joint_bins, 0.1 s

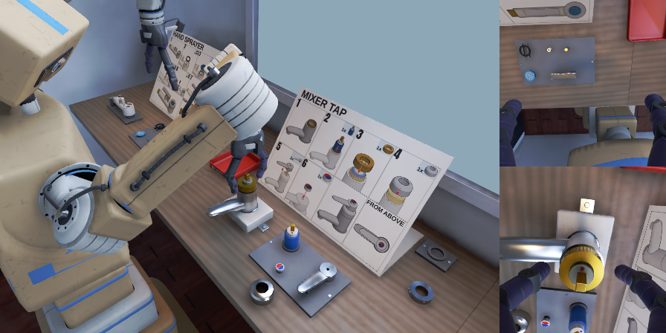R joints 136 22 -120 101 -71 35 161, 401 -213 116, -1 0 -100, 100 8 -1, 68, tips 0 -43 146, 0 42 147. L joints 155 1 -126 75 -84 66 -123, 382 148 271, 0 0 -100, 0 -100 0, 126, tips 0 75 146, 0 -74 147. Torso joints 380. Base. Camera -17 -727 677, 50 61 -62, 77 -64 0

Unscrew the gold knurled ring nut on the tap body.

127 128 128 129 128 127 129 138 128 128 128 128 128 128 128 128 128 128 128 128 128 255 128 128 128 128 128 128 128 128 128 128
